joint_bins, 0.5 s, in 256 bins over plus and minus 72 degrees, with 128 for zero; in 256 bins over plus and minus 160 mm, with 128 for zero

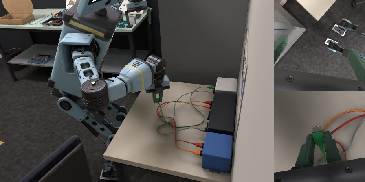R joints 112 72 -86 123 92 -85 -56, 408 -313 87, -3 11 -99, 96 29 0, 19. L joints -12 135 83 132 -49 69 -170, 309 95 323, 9 -31 -95, -96 -26 0, 110. Torso joints 385. Base. Camera 483 -1288 819, -14 81 -56, 99 9 -11

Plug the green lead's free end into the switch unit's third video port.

130 120 129 109 123 128 187 0 128 128 128 128 128 128 128 255 129 128 128 128
